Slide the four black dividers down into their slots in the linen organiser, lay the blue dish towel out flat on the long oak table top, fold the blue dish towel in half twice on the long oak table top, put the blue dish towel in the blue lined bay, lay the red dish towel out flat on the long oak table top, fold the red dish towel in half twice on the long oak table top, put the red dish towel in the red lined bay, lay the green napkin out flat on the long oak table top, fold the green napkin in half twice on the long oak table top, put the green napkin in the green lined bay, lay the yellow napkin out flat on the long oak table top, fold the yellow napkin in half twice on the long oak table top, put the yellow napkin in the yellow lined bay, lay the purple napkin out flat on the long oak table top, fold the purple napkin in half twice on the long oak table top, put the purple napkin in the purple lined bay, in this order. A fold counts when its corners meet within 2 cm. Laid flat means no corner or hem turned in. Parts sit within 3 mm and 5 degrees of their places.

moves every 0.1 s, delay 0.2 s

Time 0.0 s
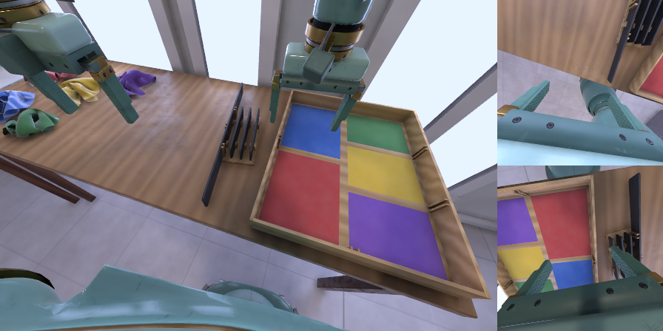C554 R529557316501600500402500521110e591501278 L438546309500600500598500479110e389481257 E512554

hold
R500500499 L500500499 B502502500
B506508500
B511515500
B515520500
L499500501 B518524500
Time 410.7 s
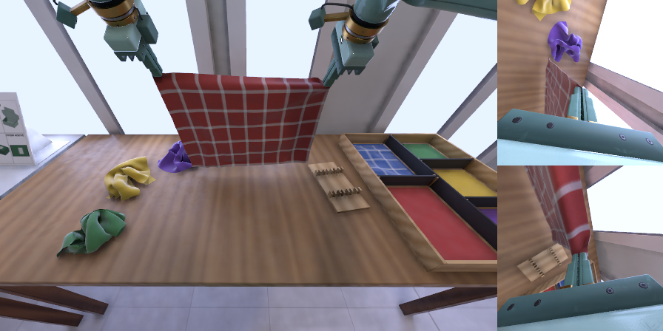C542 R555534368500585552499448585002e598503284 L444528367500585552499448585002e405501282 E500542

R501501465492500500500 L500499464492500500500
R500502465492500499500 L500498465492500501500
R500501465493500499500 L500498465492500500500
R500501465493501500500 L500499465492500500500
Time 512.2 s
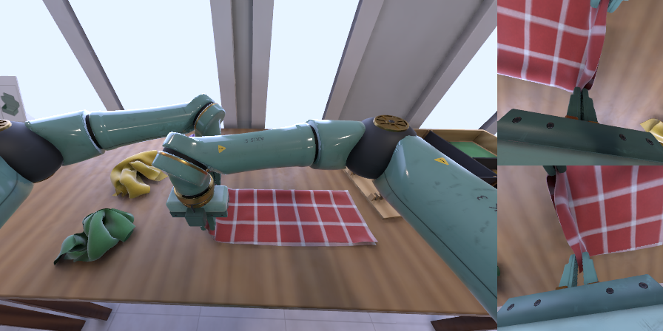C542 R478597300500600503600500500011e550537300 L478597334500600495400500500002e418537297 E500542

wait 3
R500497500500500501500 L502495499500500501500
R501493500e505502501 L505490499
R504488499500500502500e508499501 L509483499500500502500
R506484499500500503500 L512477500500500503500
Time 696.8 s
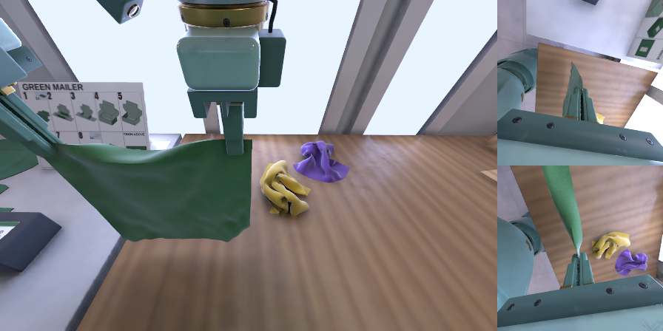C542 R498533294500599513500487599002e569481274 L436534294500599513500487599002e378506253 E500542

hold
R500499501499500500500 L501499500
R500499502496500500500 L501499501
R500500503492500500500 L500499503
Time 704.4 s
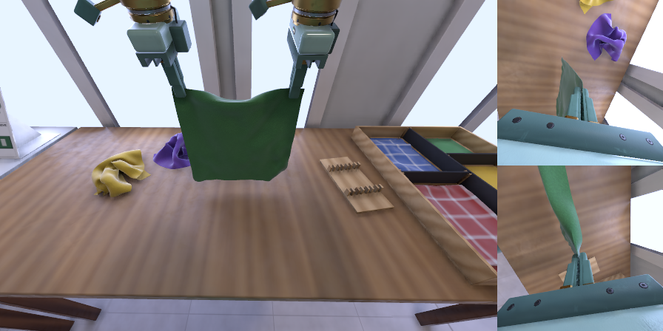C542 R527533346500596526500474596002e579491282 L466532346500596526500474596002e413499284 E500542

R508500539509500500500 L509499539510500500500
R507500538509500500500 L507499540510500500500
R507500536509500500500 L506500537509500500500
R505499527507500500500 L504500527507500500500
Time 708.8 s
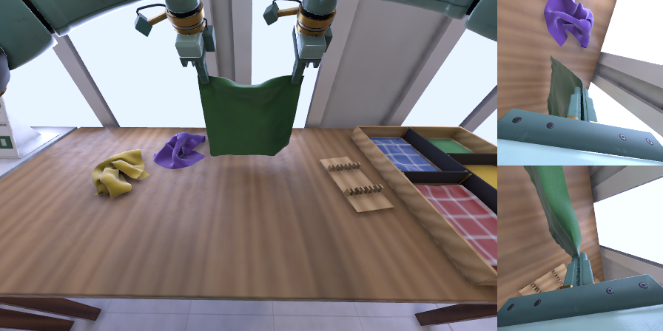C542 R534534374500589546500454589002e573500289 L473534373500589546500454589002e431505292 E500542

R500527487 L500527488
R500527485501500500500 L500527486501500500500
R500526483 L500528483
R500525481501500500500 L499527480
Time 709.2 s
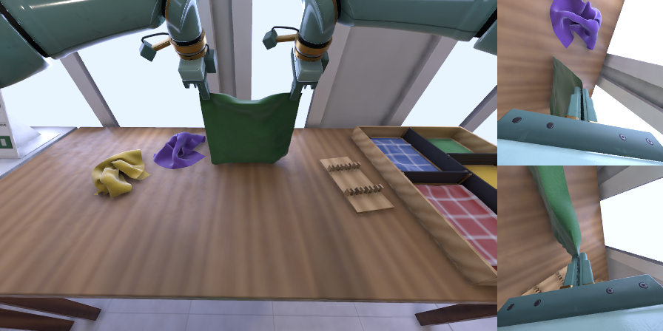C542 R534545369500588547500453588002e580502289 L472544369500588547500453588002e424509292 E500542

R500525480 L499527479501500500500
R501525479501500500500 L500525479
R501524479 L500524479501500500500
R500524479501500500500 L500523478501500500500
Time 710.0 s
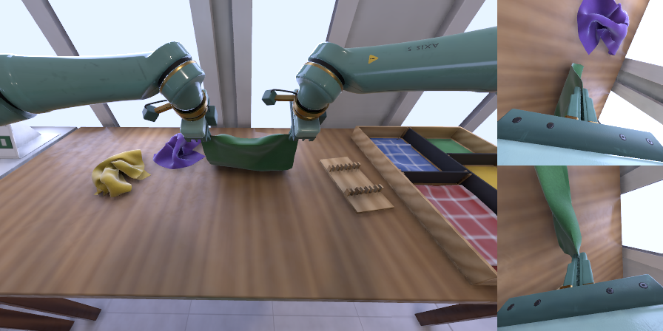C542 R534567352501587550500450587002e593507286 L472567351500587550500450587002e409518290 E500542

R499523477501500500500 L500523477
R499523477 L501523477501500500500
R500522477501500500500 L501523477501500500500
R500521477 L501521476
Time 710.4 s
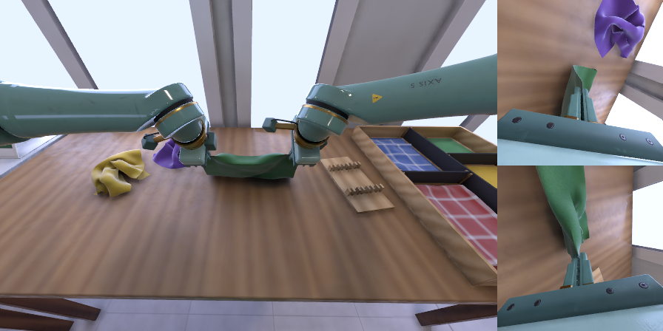C542 R534578342500586552500448586002e597508286 L472577341501586552500448586002e404522289 E500542

R501520475 L501520475
R502519474 L500519474
R501519473 L499518474
R500519473 L499517473
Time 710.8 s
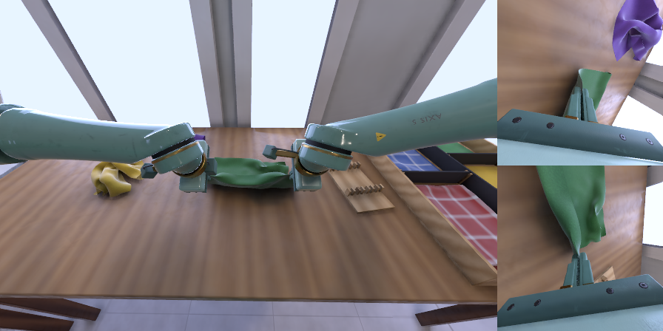C542 R534587332500585552500448585002e598511286 L472587331501585552500448585002e402526289 E500542

R499518473 L500516473
R499518472 L500516473
R500517471 L500516472
R501515472 L500515471
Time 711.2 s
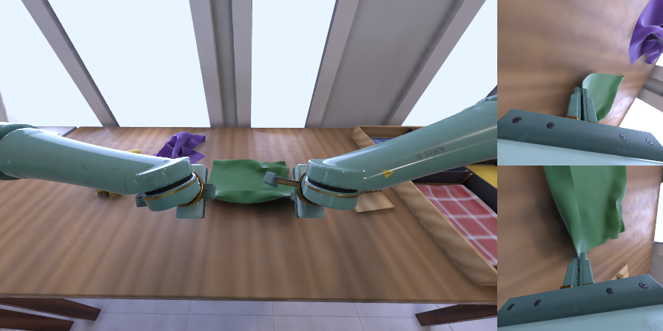C542 R534595320500585552500448585002e598514287 L472595319501585552500448585002e402529289 E500542

R501514472 L500512471
R500512472 L500511472
R499508479 L501509479
R500505487 L501506487e510495504
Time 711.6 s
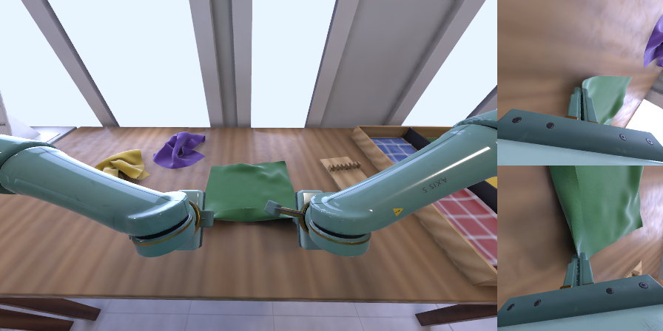C542 R534602308500585552500448585002e596518290 L472601307501585552500448585002e403532291 E500542

R500502493 L500502494
L500500498
hold
R500500500
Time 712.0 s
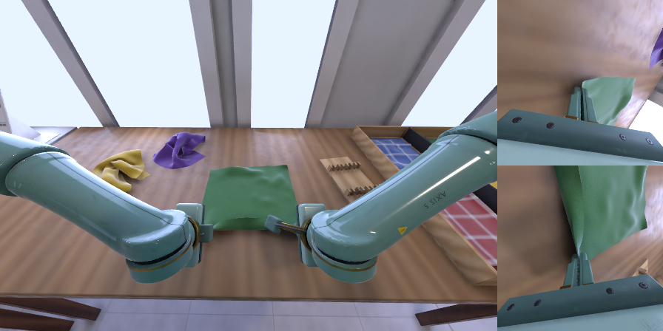C542 R534604303500585552500448585002e593520292 L472603302501585552500448585002e407532293 E500542

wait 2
R500500500
L500499499501500500500
R501500500
hold
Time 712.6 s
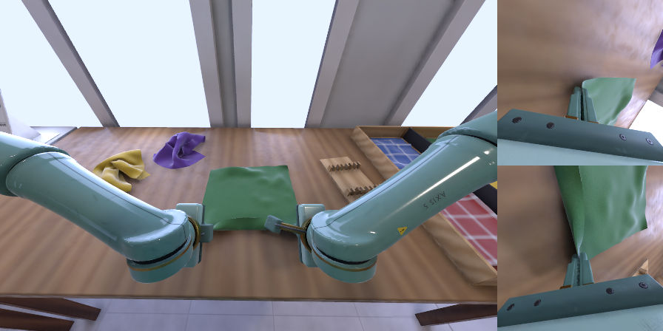C542 R534604303500585552500448585002e593520292 L472603302501585552500448585002e407532292 E500542

hold
hold
R500499499500500500538 L500500500500500500538
L500500500499500500500
R499499500498500500500 L500500500498500500500
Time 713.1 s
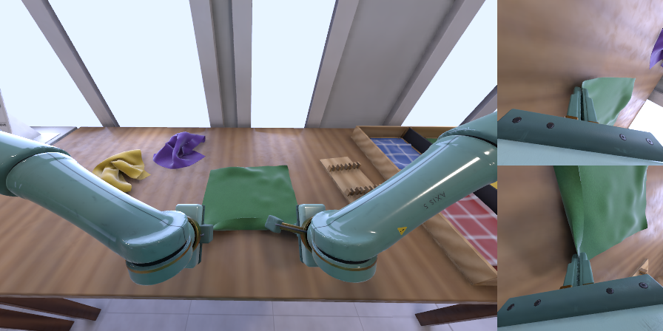C542 R534605303500585552500448585002e593520292 L472603302501585553500447585002e407532293 E500542

R499501497495500500500 L499499499496500500500
R499501497494500500500 L499498498494500500500
R500500497493500500500 L500498498493500500500
R500499498493500500500e505496497 L500499499494500500500
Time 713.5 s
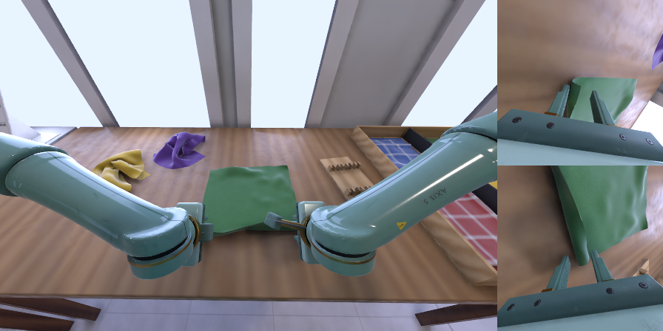C542 R534604304501587550500450587040e594520291 L472603302500587550500450587040e406532292 E500542

R500498499495500500500 L501498499495500500500
R500498499497500500500 L500499500497500500500
R500498500 L500499500
hold
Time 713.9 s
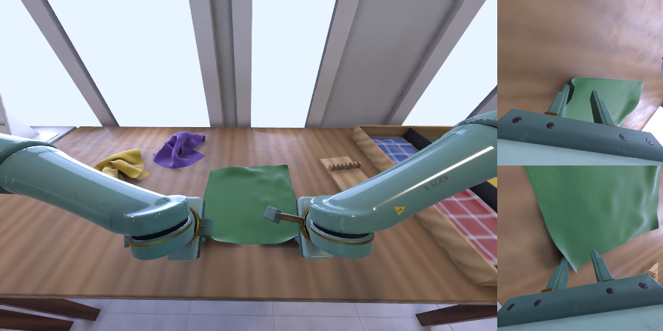C542 R534603302501591541500459591040e596518290 L472602301500591541500459591040e404532291 E500542

hold
hold
hold
R500500499498500500500 L500500499498500500500
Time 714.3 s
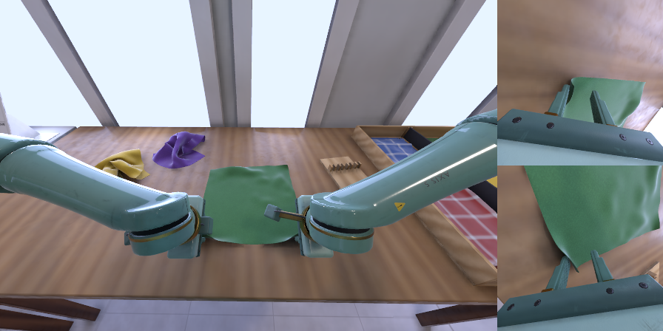C542 R534603303501591540500460591040e596518289 L472602302500591541500459591040e404532291 E500542

R500501498495500500500 L499501498495500500500
R501502498492500500500 L499502498492500500500
R502503497489500500500 L499502497489500500500
R503503496487500500500 L498502497487500500500
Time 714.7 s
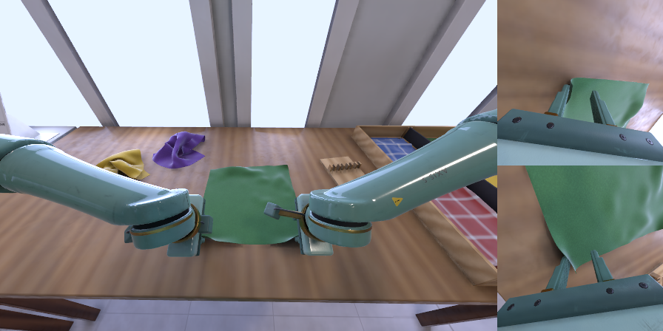C542 R534603302501593536500464593040e597518289 L472603301500593536500464593040e403532290 E500542

R503503496486500500500 L498502497486500500500
R502502496486500500500 L498502496486500500500
R502502495486500500500 L498502495486500500500
R502502493489500501500 L498502493489500500500
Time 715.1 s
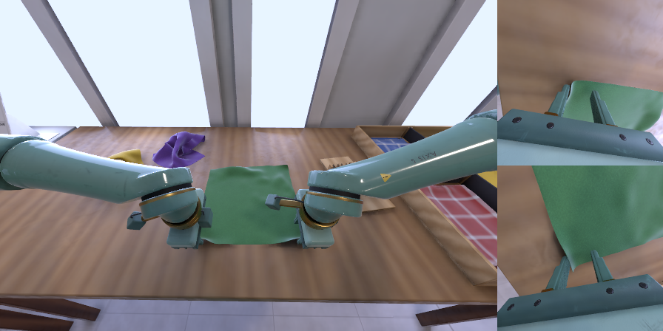C542 R535605301501599517500483599040e600520288 L471604300500599517500483599040e401534289 E500542

R501502491492500501500 L498502491492500500500
R501501488495500500500 L499502488495500500500
R501501486497500500500 L499502486497500500500
R500501486498500500500 L500501485
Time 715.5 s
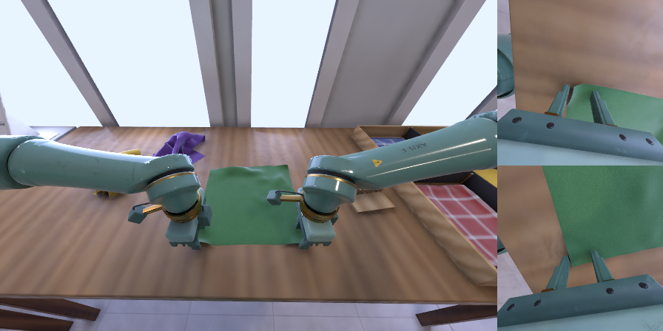C542 R536606298500600502500498600040e602522288 L470605297500600502500498600040e400535289 E500542

R500501486 L500500486
R500500486 L500501487
R500500487 L499501488
R500501490 L499500491
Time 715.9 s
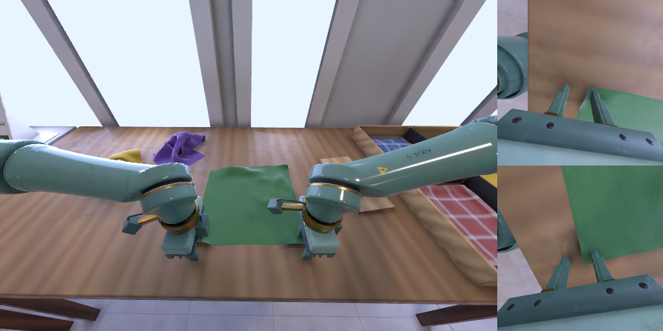C542 R536606292500600499500501600040e602523288 L470605291500600500500500600040e400536289 E500542

R500501493 L500500494
hold
R500500498
hold
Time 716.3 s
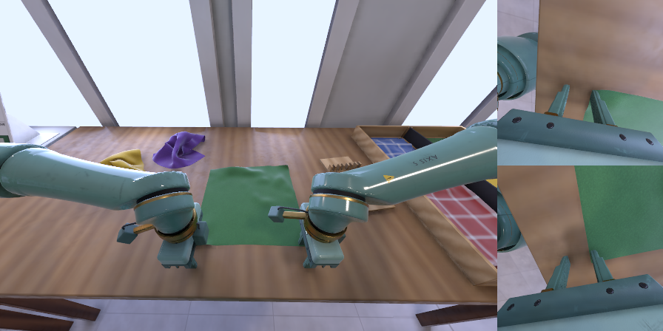C542 R536607288500600499500501600040e602523288 L470606287500600500501500600040e399537289 E500542

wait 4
L500500500
hold
hold
hold
R500496500500500500504 L500495499500500500504
R499490500 L500489500
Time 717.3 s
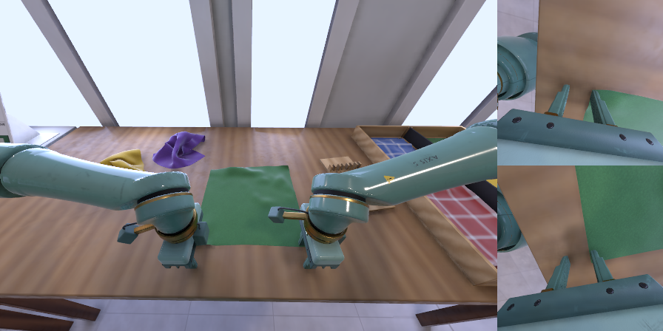C542 R536607288500600499500501600040e602523288 L470606288500600500500500600040e399537289 E500542

R500482503e501486495 L500481504e499486497
R501476507 L500476508e499482496
R501473514 L500475513
R500474519 L500476518
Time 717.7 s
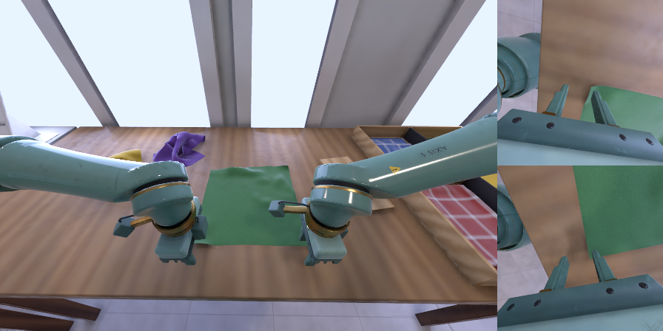C542 R536602289500600499500501600044e603521287 L470601289500600500500500600044e399535288 E500542

R500476521 L499476520
R500477519 L499477517
R500482513 L500483512
R500488508 L500489508500500500500
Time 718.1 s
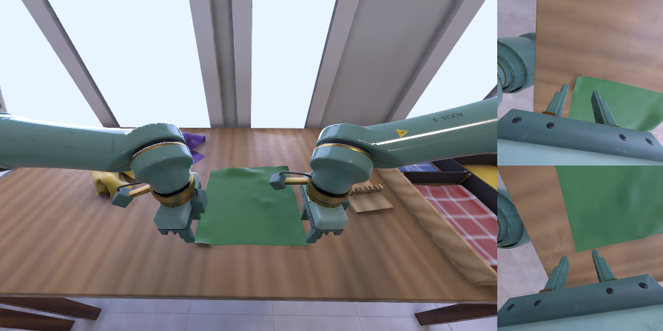C542 R536592298500600499500501600044e604515284 L470591297500600500501500600044e399528287 E500542

R500495504 L500495504
R500498501
hold
hold
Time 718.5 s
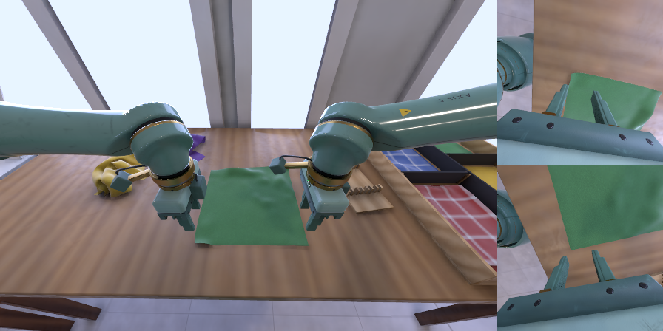C542 R536587301500600499500501600044e603512283 L470587301500600499500501600044e399525287 E500542

R500501506 L501500506
R500502514 L501500514
R499503525 L501502524
R498503534 L502504532
R498503540 L502505537
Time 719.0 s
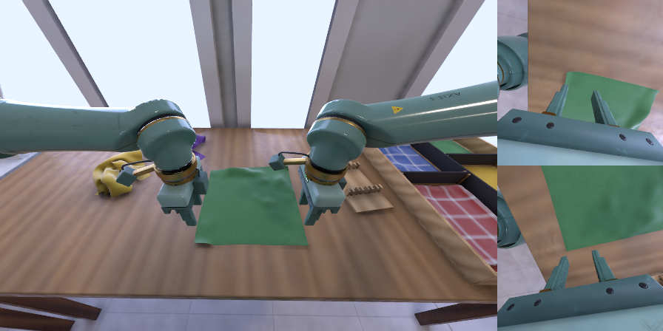C542 R536588306500600499500501600044e603513284 L470587305500600499500501600044e400525288 E500542

R498504542 L503505539
R498504542 L502505540
R498504542 L501506540
R498505542 L501506540
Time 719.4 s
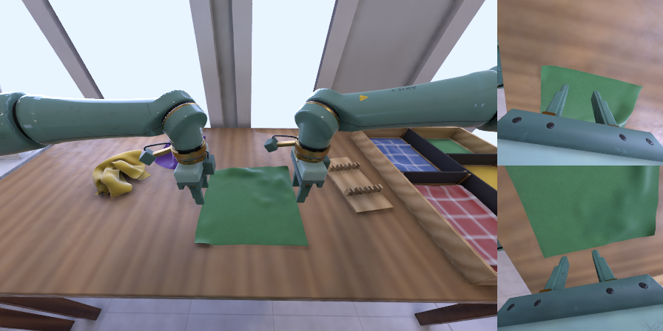C542 R535590323500600499500501600044e597515289 L471589321500600499500501600044e405526291 E500542

R498506541 L502505540
R498506542 L502505540
R497505543 L502504539
R497505542 L501503538
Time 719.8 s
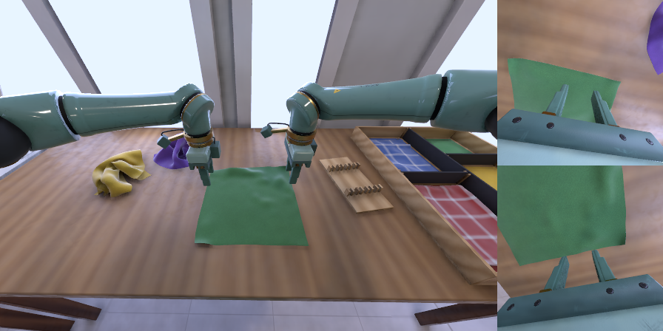C542 R534592341500600498500502600044e588519294 L472592339500600499500501600044e414528295 E500542

R497504539 L500503535
R499503530 L500503527
R499502518 L500502517
R500500508 L500500508
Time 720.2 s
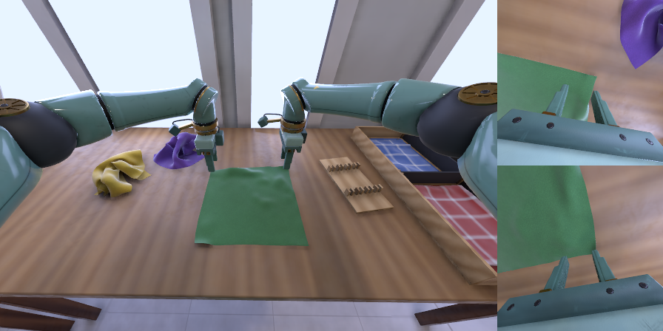C542 R533595359500600498500502600044e574526299 L472594355500600499500501600044e426531299 E500542

hold
hold
hold
L501502497500500500492
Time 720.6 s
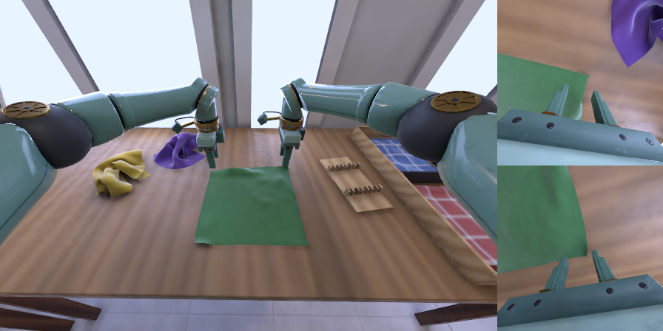C542 R533595362500600499500501600044e568528300 L472594358500600499500501600044e430532300 E500542

L503505493
L504508487
L505511482
L506513481
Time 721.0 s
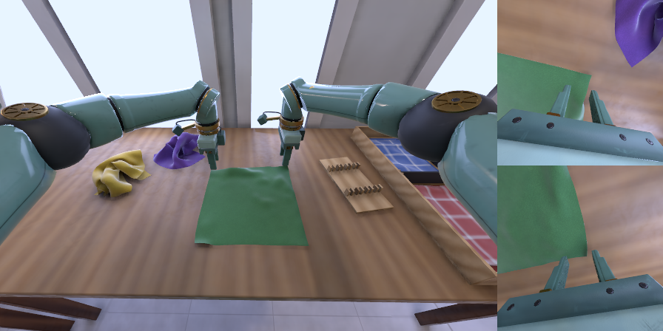C542 R533595362500600499500501600044e569528300 L473596356500600499500501600036e430532300 E500542

L506515482
L505517487
L502518491
L501515495
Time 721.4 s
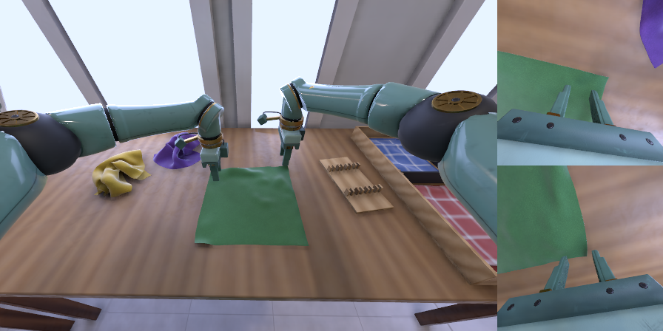C542 R533595362500600499500501600044e569528300 L476602349500600500500500600036e425535299 E500542

L500510498
L500504499
hold
hold
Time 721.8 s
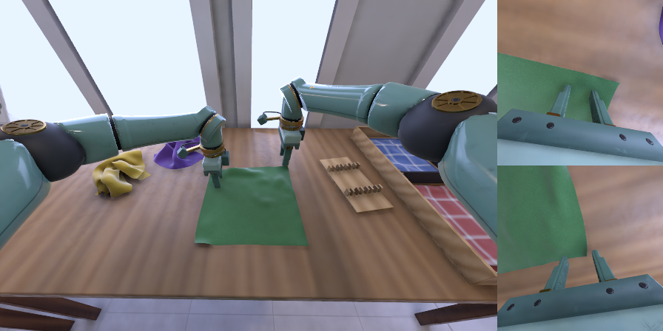C542 R533595362500600499500501600044e569528300 L476608347500600500500500600036e424538299 E500542

L500502499500500500497
L500502499500500500496
hold
L500502500500500500497
hold
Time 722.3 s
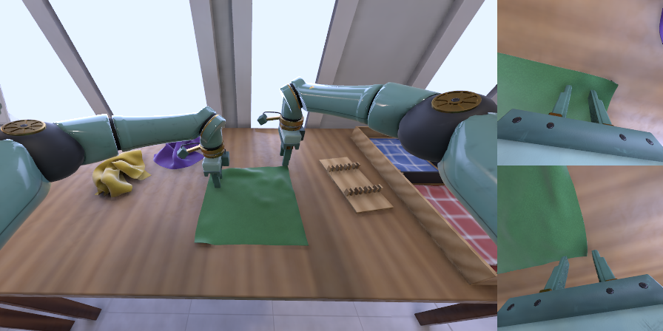C542 R533595362500600499500501600044e569528300 L476608347500600500500500600032e424538299 E500542

L500502500500500500497
hold
L500502500500500500497
hold
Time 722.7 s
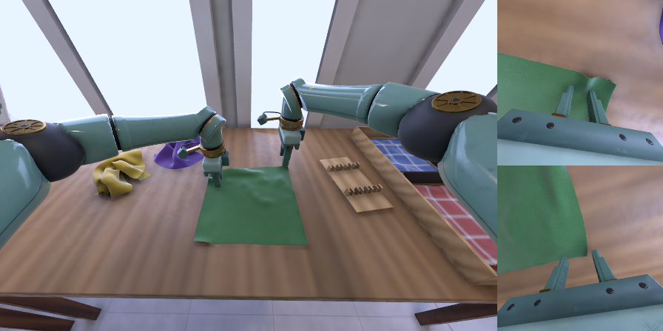C542 R533595362500600499500501600044e569528300 L476608347500600500500500600027e424538299 E500542

L500502500500500500497
hold
L499502499500500500497
hold
